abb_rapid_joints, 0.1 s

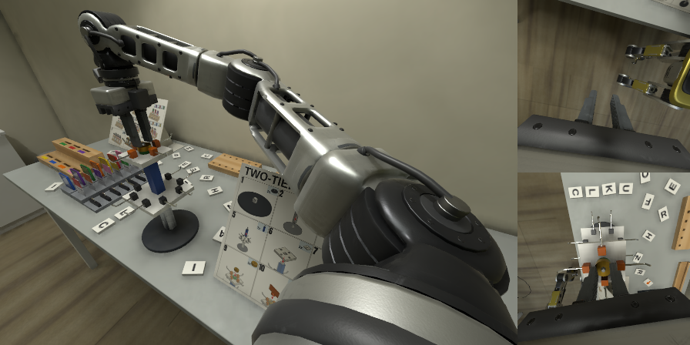R joints 106 36 -88 53 -87 107 7, 562 -312 1074, 0 0 -100, 20 -98 0, 22. L joints 123 47 -96 119 121 -85 -15, 341 124 1076, 1 -17 -98, -100 -5 0, 26. Torso joints 377. Base. Head -58 33. Camera 87 -76 1271, 45 -71 -54, -85 -53 0
T_ROB_R: MoveAbsJ [105.5,35.7,-87.8,53.4,-86.7,106.6,6.9], vmax, fine, tool0;
T_ROB_R: g_MoveTo 22.0;
T_ROB_L: MoveAbsJ [122.9,47.0,-96.3,118.9,120.9,-85.3,-15.4], vmax, fine, tool0;
T_ROB_L: g_MoveTo 25.8;
Set_torso [377.5];
Set_base [0.0,0.0,0.0];
Set_head [-58.0,32.8];

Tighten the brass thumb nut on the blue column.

T_ROB_R: MoveAbsJ [104.8,36.1,-87.6,54.1,-87.0,106.0,-3.8], vmax, fine, tool0;
T_ROB_L: MoveAbsJ [122.9,47.0,-96.4,118.9,120.9,-85.2,-15.4], vmax, fine, tool0;
